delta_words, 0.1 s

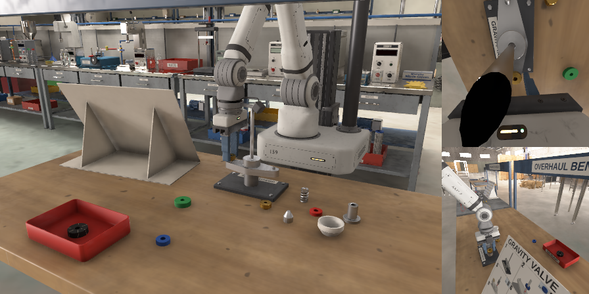R 23 333 943, 0 100 0, -51 0 -86, 35. Base. Camera 420, 0 31 95, 100 1 0

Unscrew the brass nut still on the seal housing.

R right 1 down 1 away 1 cw 24 B500500500
